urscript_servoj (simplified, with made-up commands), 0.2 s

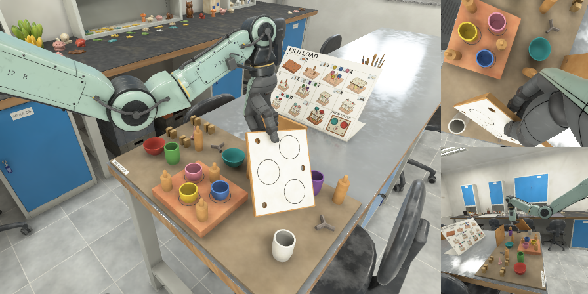R joints 12 49 66 -17 -112 -96, 690 -244 238, -15 -78 -60, 16 58 -80, 4, tips 19 43 149, 31 66 149, 7 67 149, -13 51 67. Torso joints 753. Base. Camera 215 -606 645, 51 61 -60, 77 -64 0
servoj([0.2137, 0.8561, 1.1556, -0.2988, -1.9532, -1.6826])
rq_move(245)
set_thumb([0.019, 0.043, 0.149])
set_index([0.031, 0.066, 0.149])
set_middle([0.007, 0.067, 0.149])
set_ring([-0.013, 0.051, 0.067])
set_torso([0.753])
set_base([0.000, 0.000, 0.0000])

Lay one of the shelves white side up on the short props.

servoj([0.1258, 0.7933, 1.2204, -0.4549, -1.9455, -1.7595])
rq_move(255)
set_thumb([0.023, 0.074, 0.135])
set_index([0.027, 0.051, 0.143])
set_middle([0.007, 0.053, 0.142])
